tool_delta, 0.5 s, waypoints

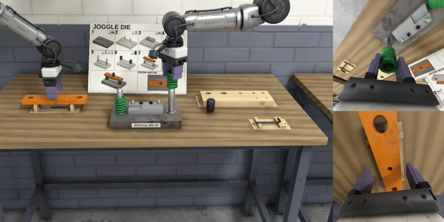R -419 563 1303, 2 100 -2, 5 -2 -100, 80. L 27 453 1214, 0 100 0, -64 0 77, 39. Base. Camera 636, 1 44 90, 100 -2 0

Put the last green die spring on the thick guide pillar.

R500500500 L503501541500501500490 B500500500
